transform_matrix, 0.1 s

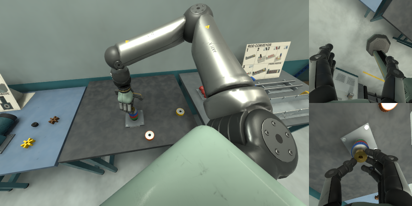R 498 -145 117, 0 0 -100, -65 76 0, 19, tips 0 -18 144, 23 19 146, 0 19 146, -23 7 143. L 345 444 353, 0 0 -100, 0 -100 0, 126, tips 0 76 145, 23 -74 147, 0 -74 147, -23 -74 147. Base. Head -36 50. Camera 119 -43 601, 52 -38 -77, -59 -81 0
right matrix: -0.763 -0.646 0.003 0.498 -0.646 0.763 0.004 -0.145 -0.005 0.001 -1.000 0.117; gripper: 0.019; thumb: 0.000 -0.018 0.144; index: 0.023 0.019 0.146; middle: 0.000 0.019 0.146; ring: -0.023 0.007 0.143
left matrix: 1.000 0.000 -0.003 0.345 0.000 -1.000 -0.002 0.444 -0.003 0.002 -1.000 0.353; gripper: 0.126; thumb: 0.000 0.076 0.145; index: 0.023 -0.074 0.147; middle: 0.000 -0.074 0.147; ring: -0.023 -0.074 0.147
base: 0.000 0.000 0.000
head: -0.630 0.873

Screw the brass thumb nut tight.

right matrix: -0.975 -0.221 -0.003 0.495 -0.221 0.975 -0.004 -0.151 0.003 -0.004 -1.000 0.116; gripper: 0.004; thumb: 0.000 0.003 0.135; index: 0.023 0.006 0.142; middle: 0.000 0.004 0.141
left matrix: 1.000 0.000 -0.001 0.344 0.000 -1.000 -0.001 0.444 -0.001 0.001 -1.000 0.353
